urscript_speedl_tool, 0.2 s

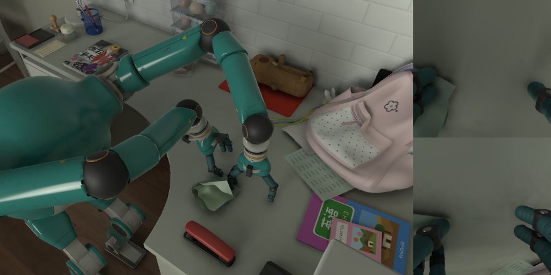R 46 804 660, 42 91 6, 26 -18 95, 70, tips 0 -44 146, 12 43 147, -12 43 147. L 125 809 552, 2 100 -8, 88 -5 -47, 99, tips 0 59 146, 12 -57 146, -12 -57 147. Camera 829, 0 73 69, 100 1 0

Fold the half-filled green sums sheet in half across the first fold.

speedl(in_tool([-0.028, -0.001, -0.032, 0.00, 0.00, 0.00]), a=5) # right
rq_move(104) # right
set_thumb([0.000, 0.000, 0.000]) # right
set_index([0.000, 0.000, 0.000]) # right
set_middle([0.000, 0.000, 0.000]) # right
speedl(in_tool([0.000, 0.000, 0.000, 0.00, 0.00, 0.00]), a=5) # left
rq_move(87) # left
set_thumb([0.000, 0.000, 0.000]) # left
set_index([0.000, -0.001, 0.005]) # left
set_middle([0.000, 0.000, 0.000]) # left
